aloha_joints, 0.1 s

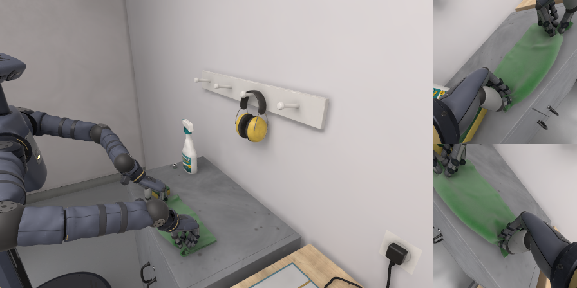R joints 83 86 -100 89 108 -39 -30, 504 -497 22, 1 1 -100, 92 38 1, 3, tips 14 34 125, 21 52 126, 4 52 125, -13 48 122, -28 50 109. L joints 75 -18 -92 68 41 -69 74, 491 -274 20, -1 -9 -100, -93 37 -2, 3, tips 16 -34 124, 21 -51 126, 3 -52 126, -12 -48 121, -28 -50 110. Torso joints 710. Camera 278 -1098 645, 47 79 -39, 86 -51 0
[1.316, -0.319, -1.614, 1.187, 0.723, -1.199, 1.296, 0.03, 0.016, -0.034, 0.124, 0.021, -0.051, 0.126, 0.003, -0.052, 0.126, -0.012, -0.048, 0.121, -0.028, -0.050, 0.110, 1.451, 1.495, -1.737, 1.557, 1.892, -0.682, -0.518, 0.03, 0.014, 0.034, 0.125, 0.021, 0.052, 0.126, 0.004, 0.052, 0.125, -0.013, 0.048, 0.122, -0.028, 0.050, 0.109, 0.710]

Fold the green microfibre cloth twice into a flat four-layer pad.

[1.310, -0.318, -1.619, 1.193, 0.719, -1.201, 1.304, 0.27, 0.015, -0.024, 0.124, 0.021, -0.068, 0.126, 0.004, -0.070, 0.126, -0.014, -0.072, 0.123, -0.029, -0.070, 0.110, 1.443, 1.498, -1.741, 1.552, 1.903, -0.680, -0.532, 0.27, 0.015, 0.024, 0.124, 0.021, 0.068, 0.127, 0.004, 0.071, 0.126, -0.014, 0.068, 0.123, -0.029, 0.072, 0.110, 0.710]
